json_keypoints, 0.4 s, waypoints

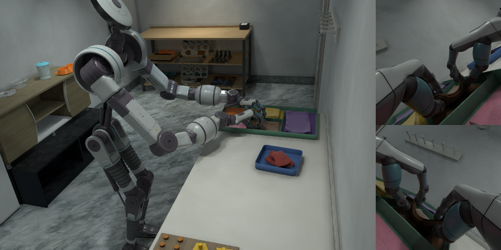R 793 247 48, 67 23 -71, 67 24 71, 13, tips 21 41 153, 30 75 154, 6 75 154. L 800 345 48, 58 -40 -71, -59 40 -70, 13, tips 22 -41 153, 29 -75 155, 6 -75 154. Base. Camera 817 -1653 1024, -21 87 -45, 98 20 -7
{"right": {"points": [712.2, 219.4, 132.5, 781.6, 242.7, 35.9, 803.6, 250.6, 59.3], "thumb": [21.2, 41.3, 153.1], "index": [29.9, 74.7, 154.3], "middle": [6.0, 74.9, 154.1]}, "left": {"points": [730.3, 393.2, 133.3, 790.3, 351.9, 36.5, 809.7, 338.7, 59.8], "thumb": [21.5, -41.4, 153.1], "index": [29.4, -74.7, 154.7], "middle": [5.6, -75.2, 154.1]}, "base": [0.0, 0.0, 0.000]}

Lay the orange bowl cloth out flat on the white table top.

{"right": {"points": [717.6, 221.2, 138.2, 784.1, 243.5, 38.6, 811.9, 253.4, 68.1], "thumb": [21.2, 37.8, 153.1], "index": [29.9, 77.8, 154.3], "middle": [6.0, 77.9, 154.2]}, "left": {"points": [735.0, 390.6, 139.4, 792.5, 351.0, 39.6, 816.9, 334.4, 68.9], "thumb": [21.5, -38.0, 153.1], "index": [29.5, -78.5, 154.8], "middle": [5.6, -78.2, 154.2]}, "base": [0.0, -0.2, 0.000]}
